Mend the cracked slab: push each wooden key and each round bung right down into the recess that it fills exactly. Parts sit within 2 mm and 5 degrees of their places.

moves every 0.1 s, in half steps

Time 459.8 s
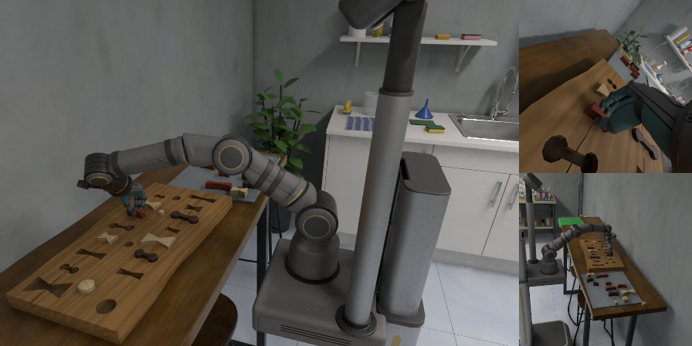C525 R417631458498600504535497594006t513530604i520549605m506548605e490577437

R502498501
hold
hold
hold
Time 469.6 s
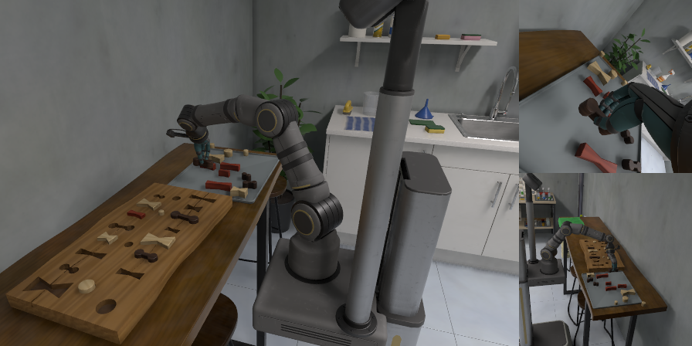C525 R454621525497600501527499596006t513530604i520549605m506548605e517561457

R429502376
R429502376501496503500
R429502376501496503500
R430502374501496503500
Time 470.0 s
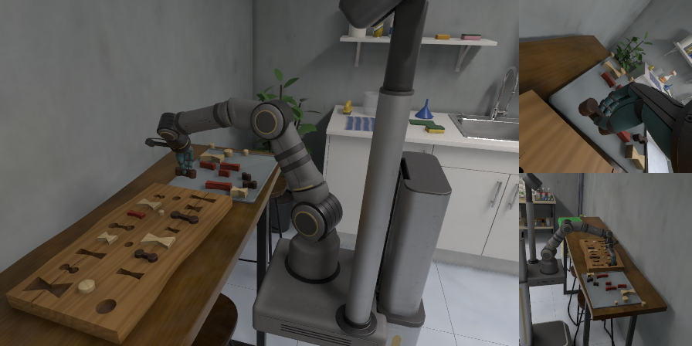C525 R442622505495600502525499597006t513530604i520549605m506548605e514560451

R429502376499494502500
R428504377
R427504379499494502500
R427502379501496503500
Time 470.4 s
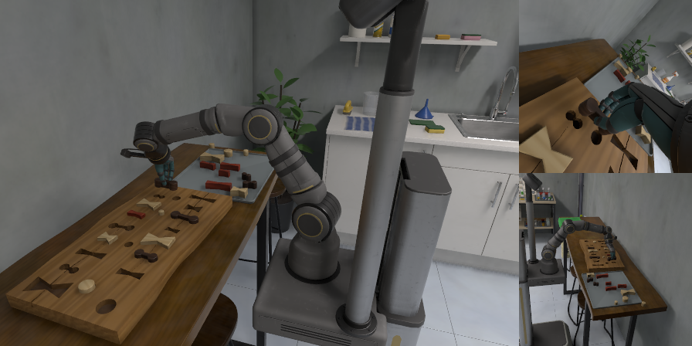C525 R431622485494600502522500598006t513530604i520549605m506548605e509562447

R429502379500496504500
R432504382500496504500e449532476
R440510397
R450512417499496502500
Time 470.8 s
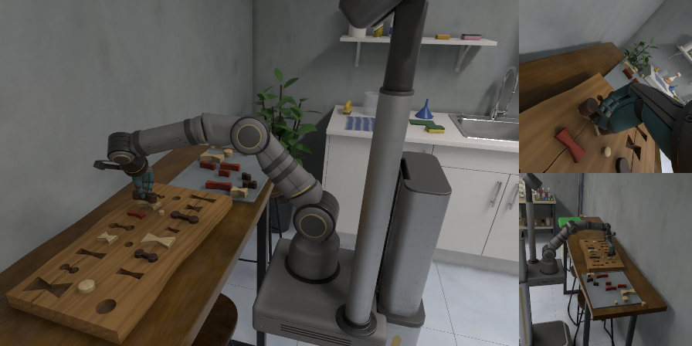C525 R420623467493600502520500598006t513530604i520549605m506548605e501567443

R469510448
hold
R495502492
hold
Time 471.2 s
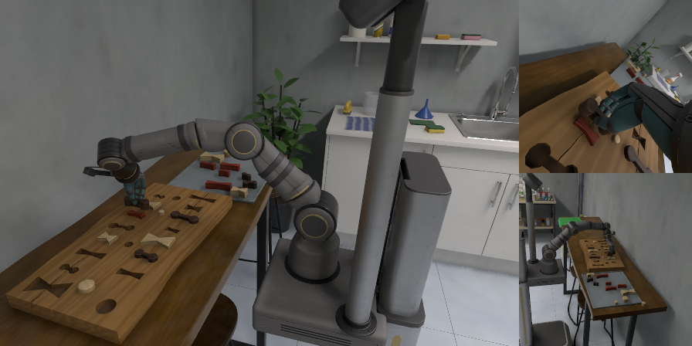C525 R417624462493600501519500598006t513530604i520549605m506548605e497569441

hold
hold
hold
hold
R500498504
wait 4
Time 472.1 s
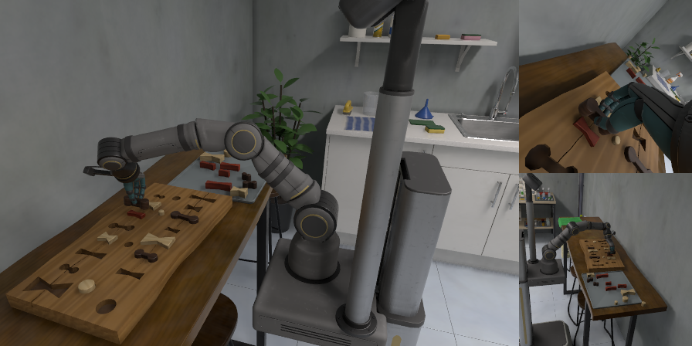C525 R417624463492600501519500598006t513530604i520549605m506548605e497570441

R502500501 B500505500
B501517499
B502532498
B502541497
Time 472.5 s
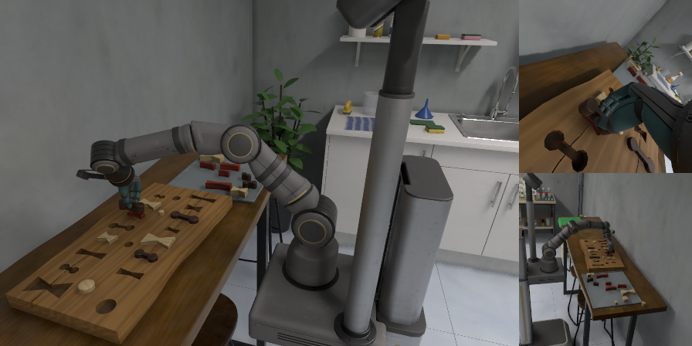C525 R415624455492600501519501598006t513530604i520549605m506548605e495569434

B502541497
B502532498
B501516499
R502498508500500500500
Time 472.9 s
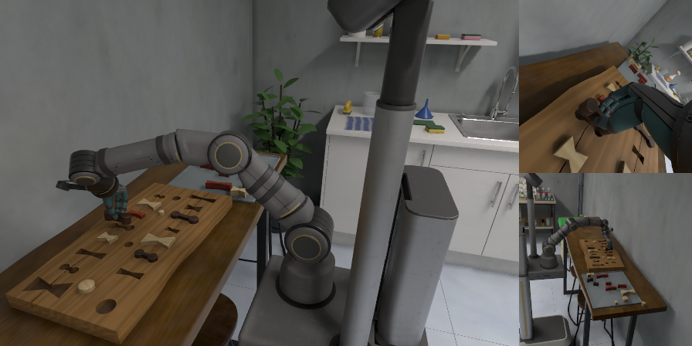C525 R411624444493600502520500598006t513530604i520549605m506548605e491569422

R504498509
hold
hold
hold
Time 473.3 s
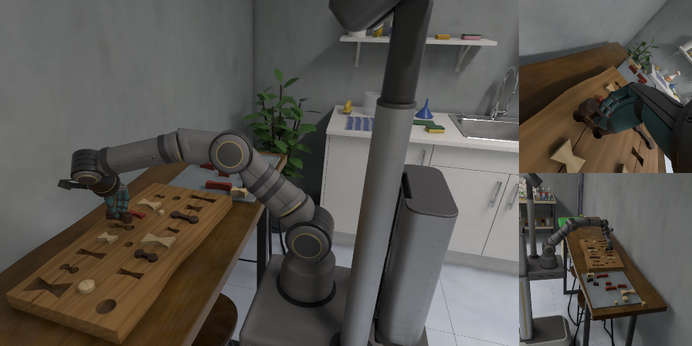C525 R411624445493600502520500598006t513530604i520549605m506548605e491569422

Rt500514495
hold
hold
R501516498501500498500
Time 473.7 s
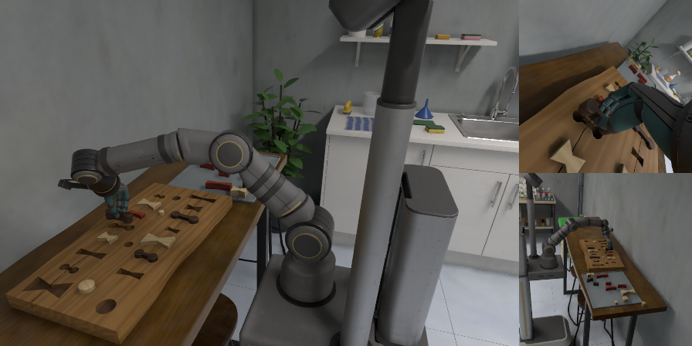C525 R411624445493600502520500598006t513530604i520548605m506548605e491569422

R500532496502502497500
R502536497
R501528498
R503516499501500498500
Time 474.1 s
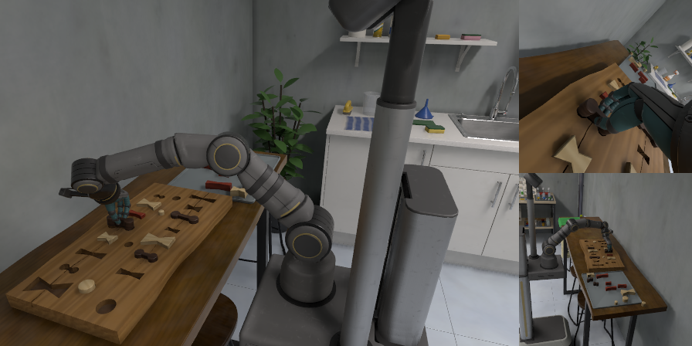C525 R411629444494600503521498598006t513530604i520548605m506548605e490571422

R503508499500500496500
R500508500499500490500
R496508502497500486500
R496506502497500486500
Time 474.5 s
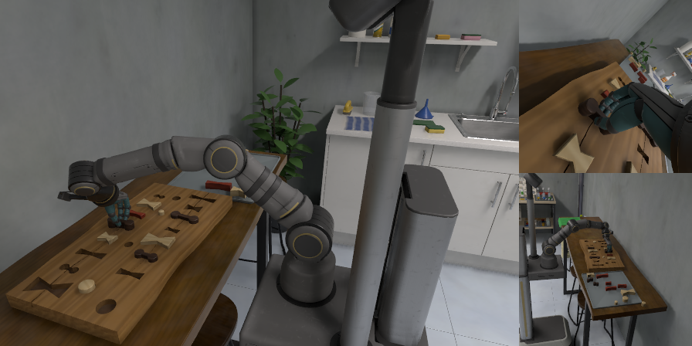C525 R411631444499600502521498598006t513530604i520548605m506548605e488573422

R499504502
hold
hold
hold
hold
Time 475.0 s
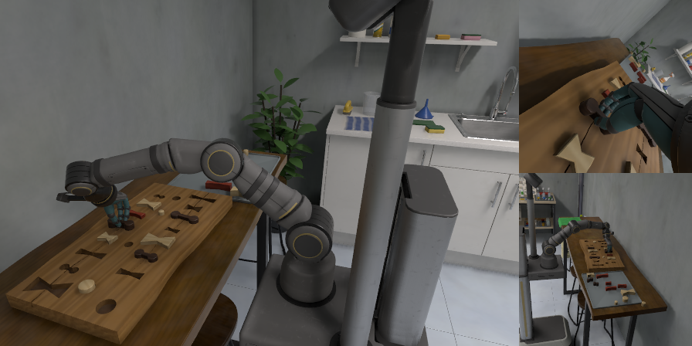C525 R411631444502600502521498598006t513530604i520548605m506548605e486574422

hold
hold
Rt502515495i499494498m499491496
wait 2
R500504500t500507498i499497499m499496498
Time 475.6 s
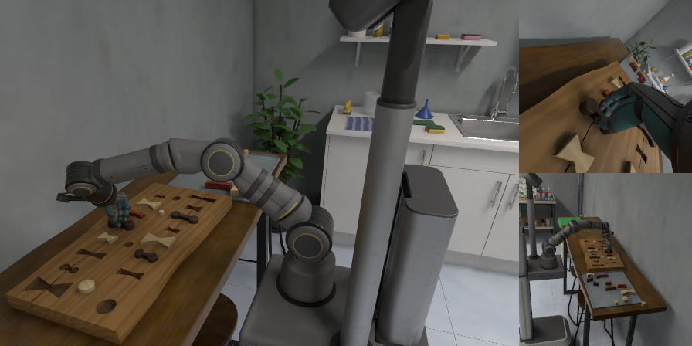C525 R411631444502600502520498598006t513530604i520549605m506548605e487574422

R500508500t499500500i499500500m499500500
Rt500499500i500501500m500501500
R499500502t500498500i500502500m500502500
R499484502499500502500t500498500i500502500m500502500
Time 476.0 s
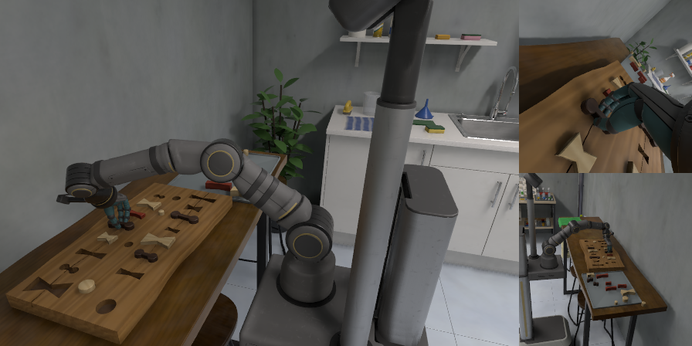C525 R411632444502600502520498598010t513528605i520551605m506550606e486575422

R499470506498500503500t500497500i500503500m500503500
R503474518497500505500t500495500i500505500m500506500
R506486528t500496500i500504500
R507502526
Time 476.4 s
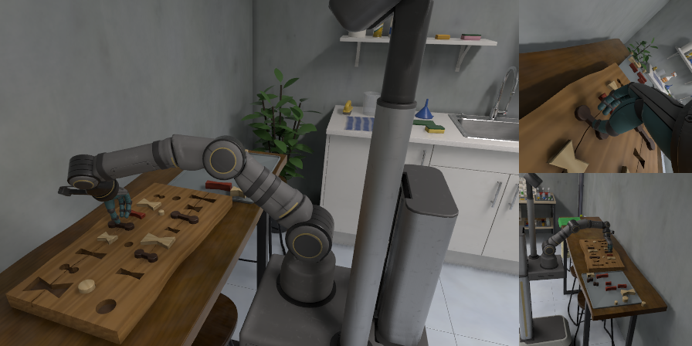C525 R412629447500600500520500598019t513523605i520555605m506556606e488573423

R504514517m499501500
hold
hold
R501506503
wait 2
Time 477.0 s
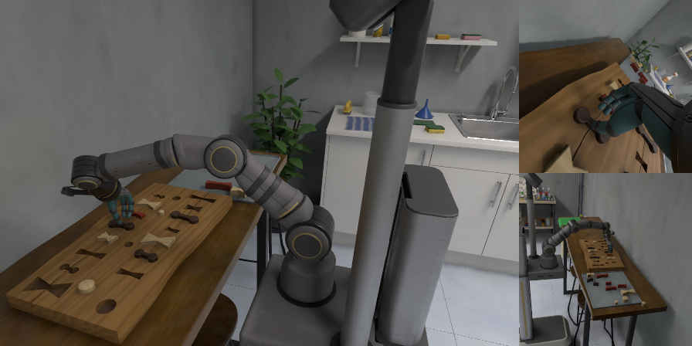C525 R412630448500600500520500598021t513522605i520556605m505556606e488573423

R506484513t500497500i500503500m500502500
R515466528
R535458562t500497500
R556464591500502500500t500499500
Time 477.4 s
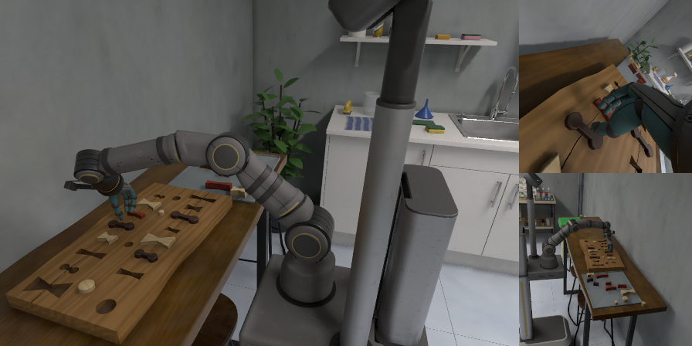C525 R414626451500600500520500598026t512520605i520558605m505558606e490571424

R570478614
R577490623
R580496625501502498500e556468535
R581500623
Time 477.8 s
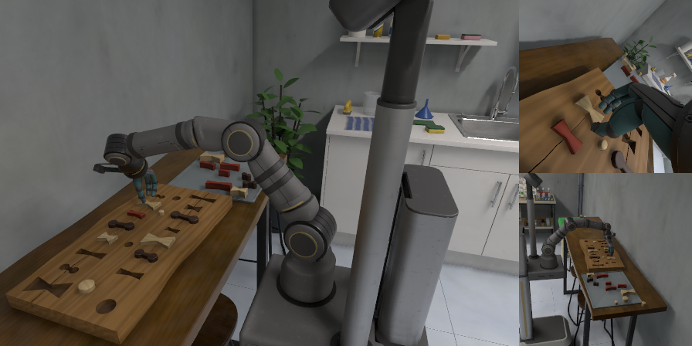C525 R425624470500600500521500598026t513520605i520558605m505558606e499564429

R580500625
R576500627500502500500
R578500628500504500500
R577500630
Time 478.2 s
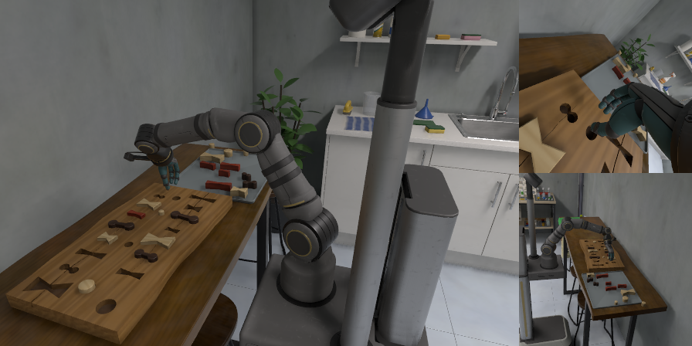C525 R437624490500600500523500597026t513520605i520558605m505558606e506562434

R578498628
R575498629500502500500
R575500629
R573502628500502500500
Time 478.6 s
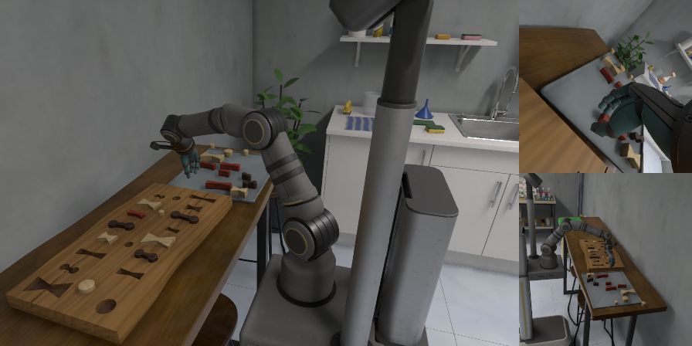C525 R449624510500600500524500597026t513520605i520558605m505558606e510562440

R575502629
R575502629502502501500e516528557
R575504629e515536563
R575508629502502501500e514544568
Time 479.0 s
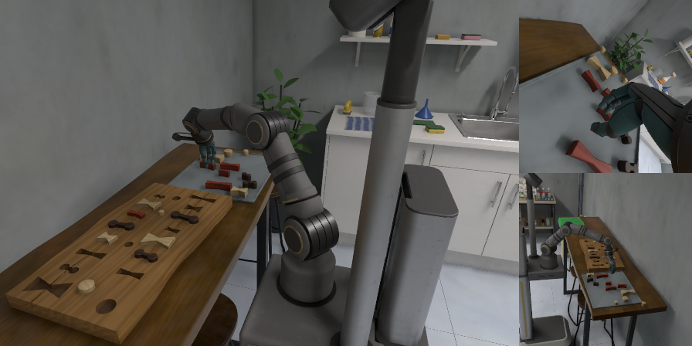C525 R461624531500600500525500597026t513520605i520558605m505558606e512566448

R576516627
R575526622502502501500
R564540598
R544546570501502498500
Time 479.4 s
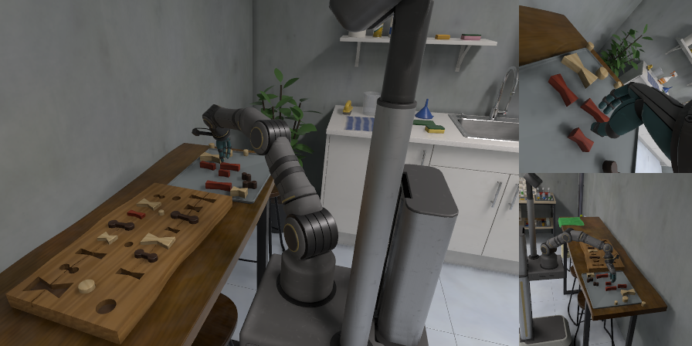C525 R472627548500600500526500597026t513520605i520558605m505558606e513575459

R523538538
R510522518
hold
R502502501502500501500
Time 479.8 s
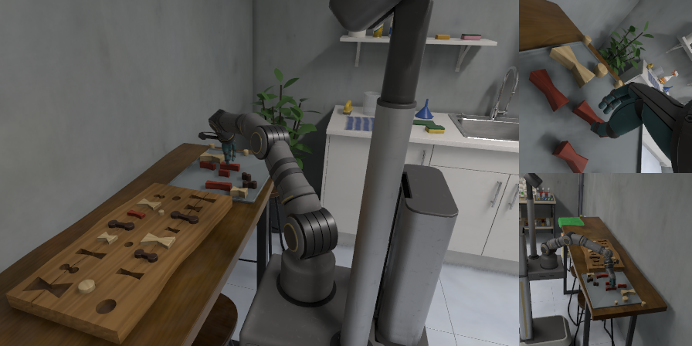C525 R476633555501600500526500597026t513520605i520558605m505558606e513579462

hold
R500498500
R500502500t500503500i500498500m500496500
R500516500t500506500i500495500m500494500
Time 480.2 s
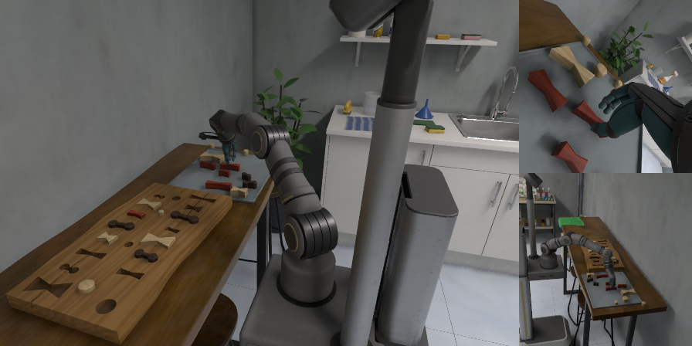C525 R476633555500600500526500597025t513520605i520558605m505558606e514579462

R502532501
R502532501t500505500i500495500m500494499
R502522501t500505500i500495500m500494500
R500510500t500504500i500495500m500495500
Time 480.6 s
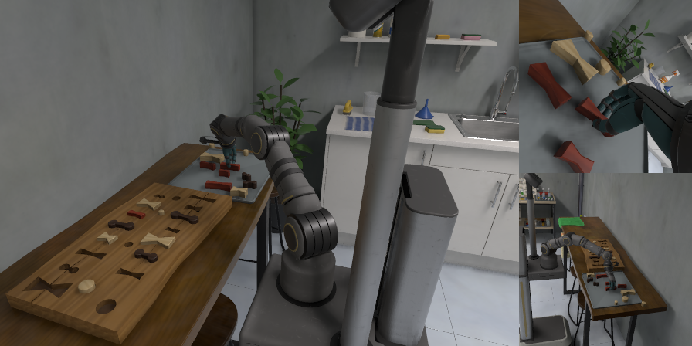C525 R476637556500600500526500597012t513526605i520552605m505550605e513579463

Rt500505500i500495500
Rt500503499i500499500m500498499
Rt501508497i499498498m500496497
Rt501513495i499495498m500493496
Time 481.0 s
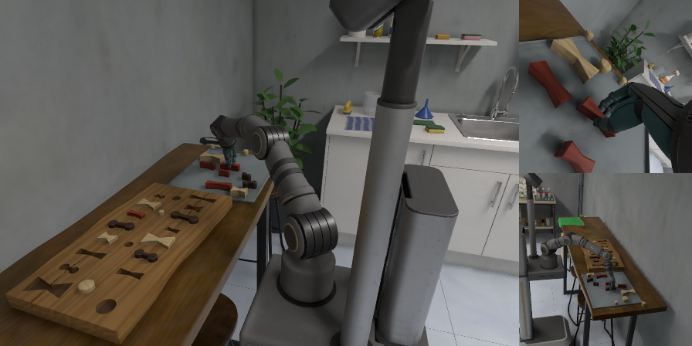C525 R476638555500600500526500597007t513529604i520549605m505548605e513579463

Rt501513495i499495498
Ri499494498
Rt501513496m499493497
Ri499494498
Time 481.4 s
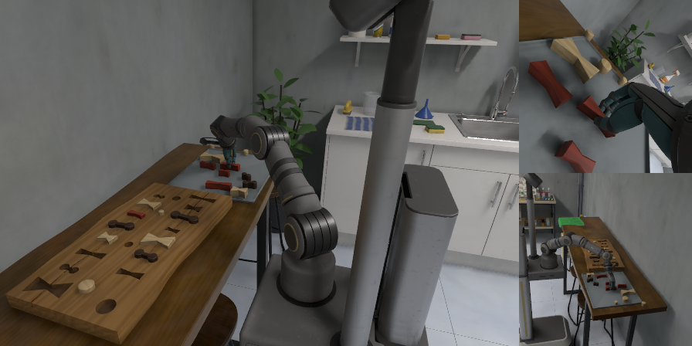C525 R476638555500600500526500597006t513530604i520549605m506548605e513580463

R498498499t501513495m499492497
hold
Rt501514495
hold
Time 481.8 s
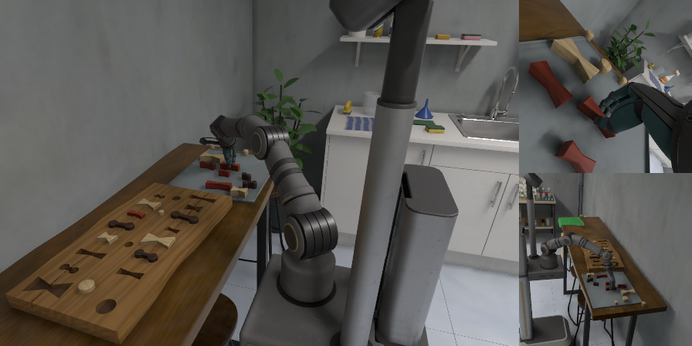C525 R476638555500600500526500597005t513530604i520549605m506548605e513579463

hold
R500482500
R498460496
R489430484
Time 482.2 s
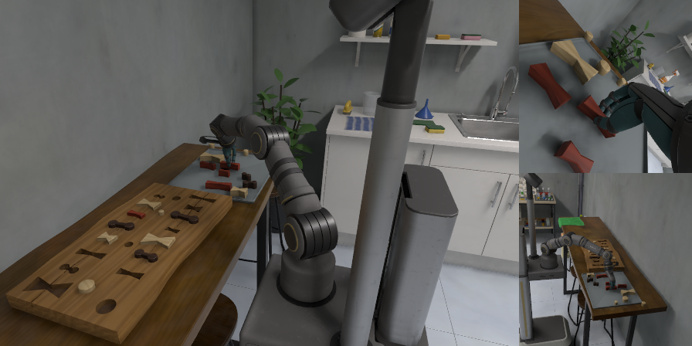C525 R476636555500600500526500597005t513530604i520549605m506548605e513579462

R476410464
R460418432
R443440406501500503500
R432466385501498503500
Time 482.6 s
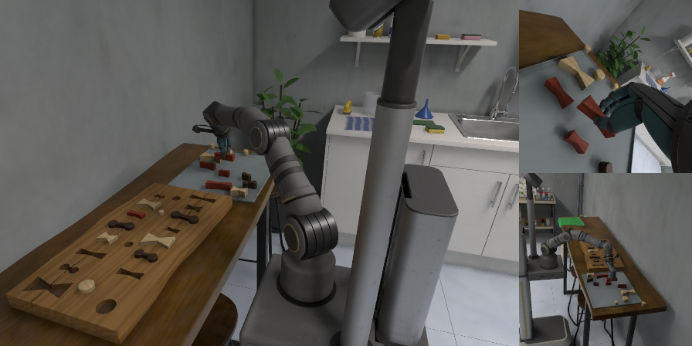C525 R471623547500600501526499597005t513530604i520549605m506548605e513572456

R427484375e501444434
R425494374
R423496374499500502500
R423498374501498503500
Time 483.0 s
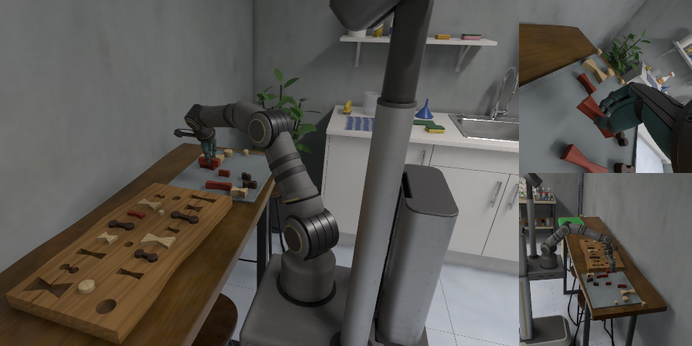C525 R459621527498600501525499597005t513530604i520549605m506548605e512564446

R423500374
R424502375501498503500
R425500378
R425498378498500503500
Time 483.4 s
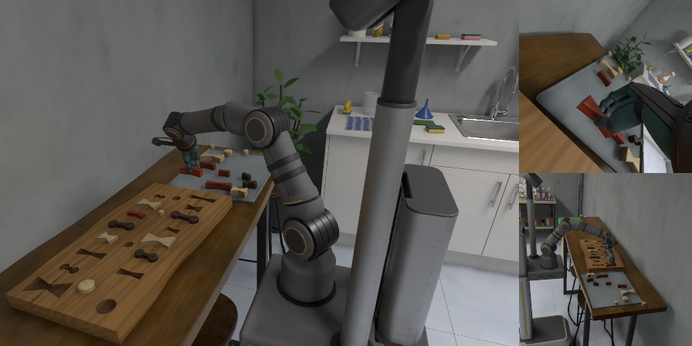C525 R447621507497600502525499597005t513530604i520549605m506548605e510561438

R424498375t500513495m499492496
R423498377501498503500
R424498380501498503500
R424500380501498503500
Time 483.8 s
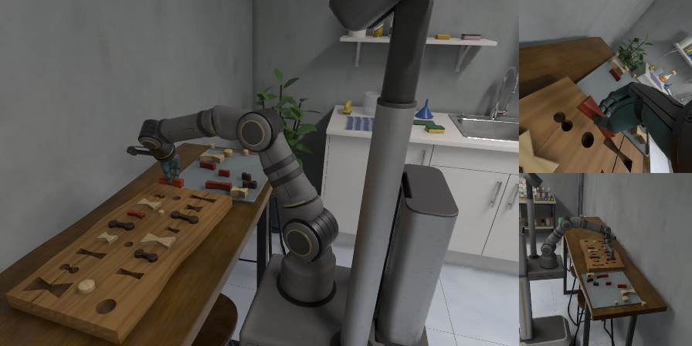C525 R435621488495600502524499597005t513530604i520549605m505548605e506561432

R425502378e462518481
R426506376501498503500
R430508381
R440512397
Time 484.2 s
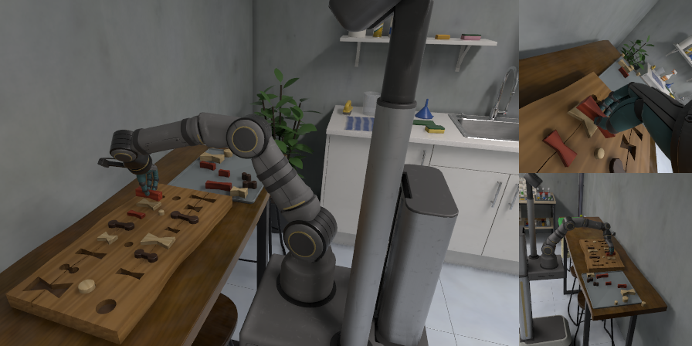C525 R423622468494600503523499597005t513530604i520549605m505548605e500564429

R451514416499500502500
R469510448
R484506473
R494502491499500502500
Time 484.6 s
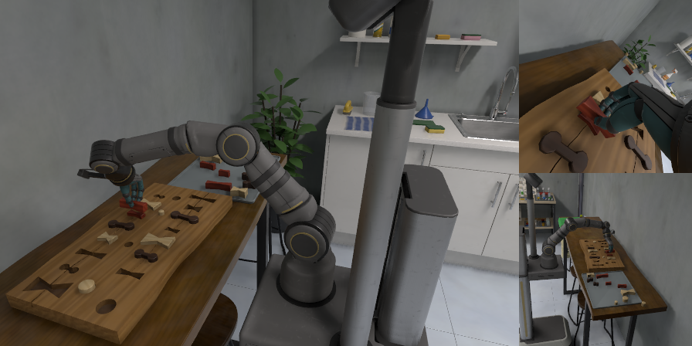C525 R417624457493600502523499597005t513530604i520549605m505548605e495567426

hold
R500498500
hold
B500501500
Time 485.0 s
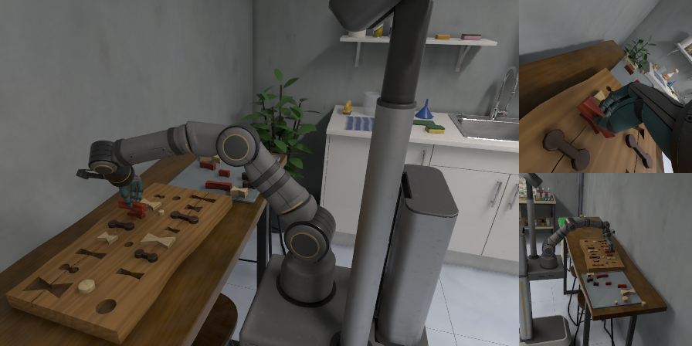C525 R416624457492600502523500597005t513530604i520549605m505548605e495567426

B500508500
B501522500
B501537500
B501548500
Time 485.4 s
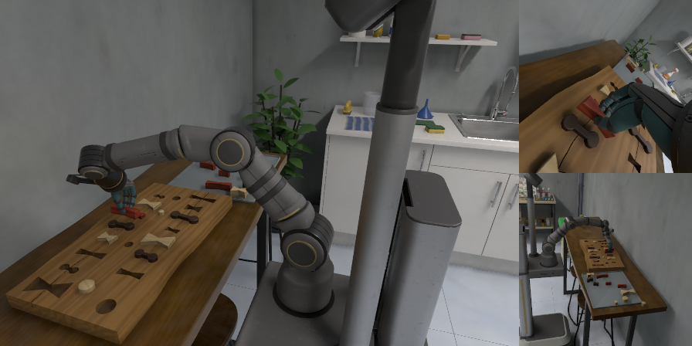C525 R413624447492600502523500597005t513530604i520549605m505548605e493567418

B501555500
B501558500
B501556500
B502548500
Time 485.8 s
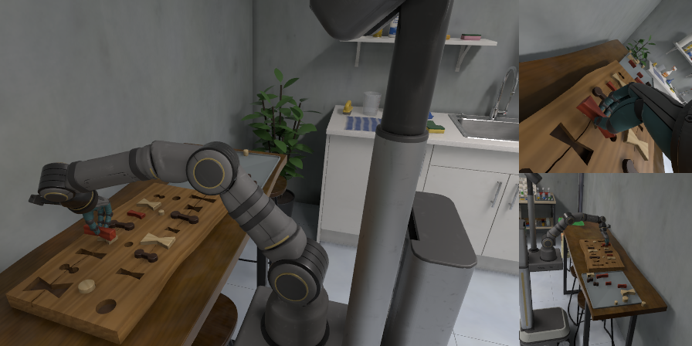C525 R406624423492600502523500597005t513530604i520549605m505548605e486567395

Rt499513495 B501536500
B501522500
hold
hold
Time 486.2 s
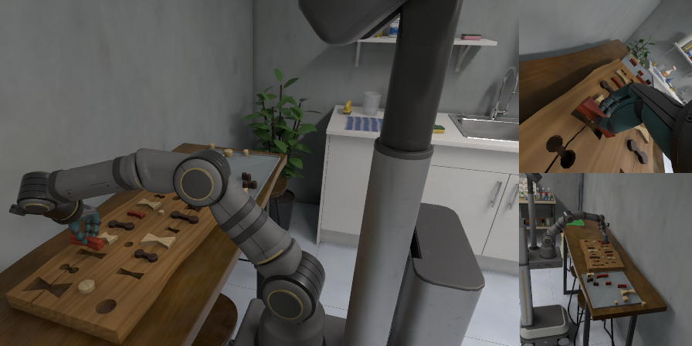C525 R403624416492600502523500597005t512530604i520548605m505548605e482567385

hold
hold
hold
hold
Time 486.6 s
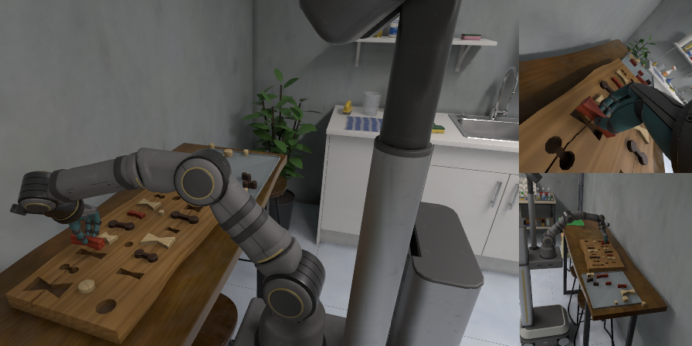C525 R403624416492600502523500597005t512530604i520548605m505548605e482567385

hold
R500518500503502499500
R498536499504504498500
R498540499504504498500
R500530500
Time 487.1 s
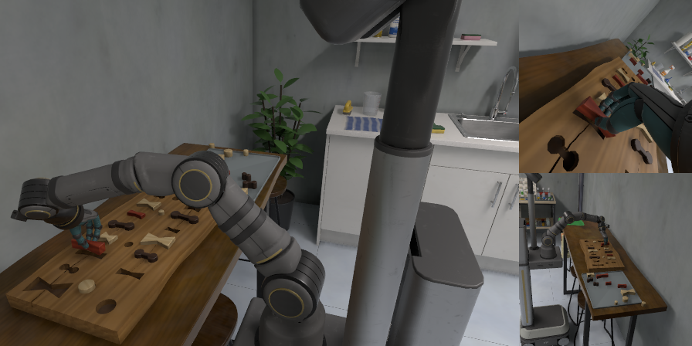C525 R403628416493600504524498597005t512530604i520548605m505548605e481568385

R502518501501500498500
R503510499500500496500
R500508500499500490500
R497508501497500486500
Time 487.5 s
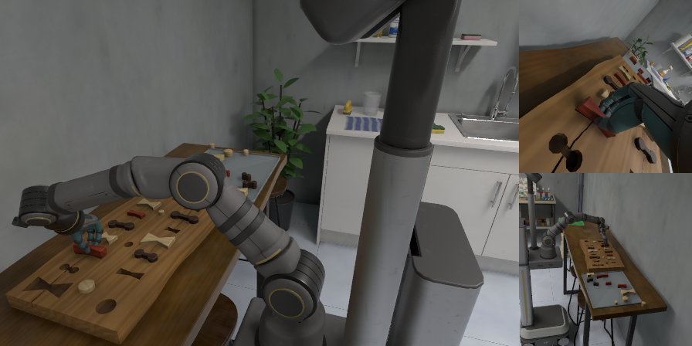C525 R404630416496600504525497597005t512530604i520548605m505548605e480569385

R497506501497500486500
hold
hold
R501500503
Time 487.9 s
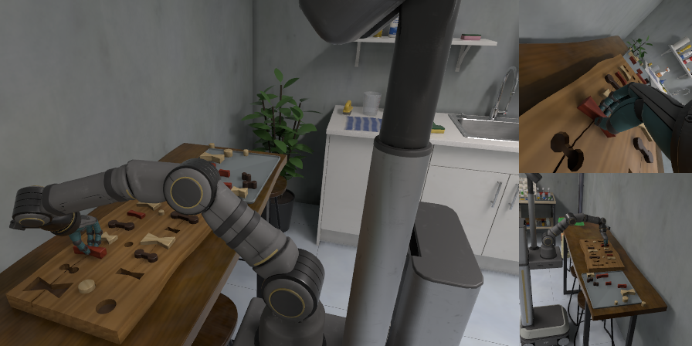C525 R403631416501600503525497597005t512530604i520548605m505548605e477571385

hold
hold
Rt501513495m500491495
hold
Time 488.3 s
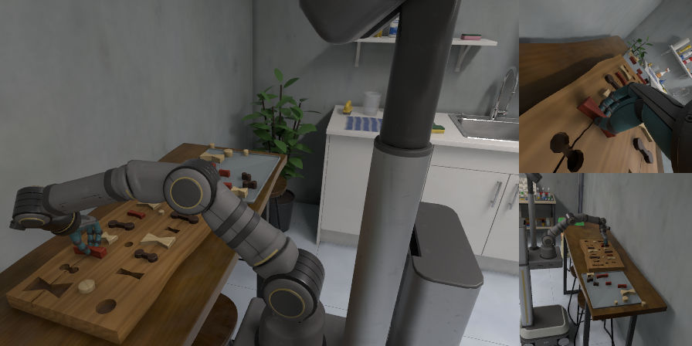C525 R403631416502600503525497597005t512530604i520548605m505548605e477572385

hold
hold
R502502501t500507498i500498499m499496498
R502506501t500501500i500501500m499500500
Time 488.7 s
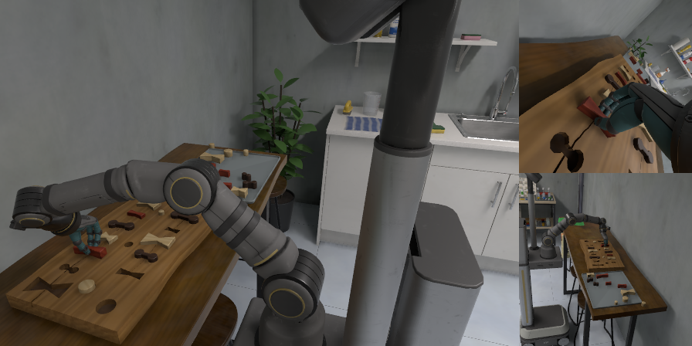C525 R403631416502600503525497597006t512530604i520548605m506548605e477572385

Rt500499500m500501500
R499500502t500499500i500502500m500502500
R501484503496500502500t500498500i500502500m500502500
R502472508493500503500t500497500i500503500m500503500
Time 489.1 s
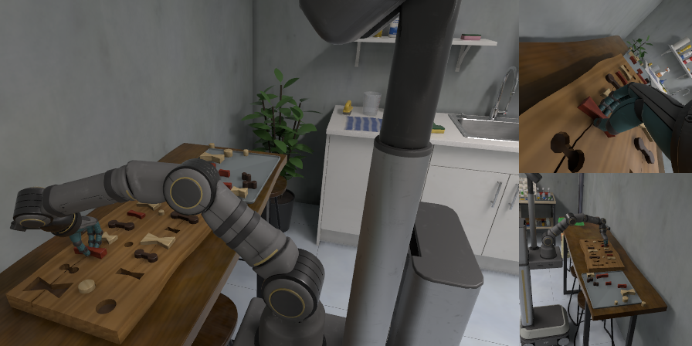C525 R403631416501600503525497597010t512528604i520550605m506550605e477571385

R505476519t500495500i500505500m500506500
R506488528
R506506525m500504500
R504514517i500502501
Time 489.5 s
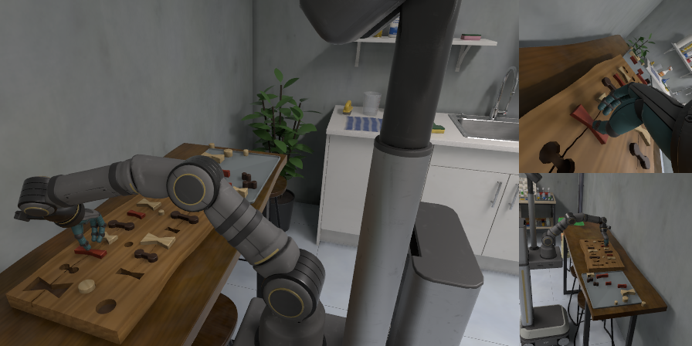C525 R404629419500600500525500597019t512523604i520555605m506555605e479570387

R502514508
hold
Rt501500500
hold
hold
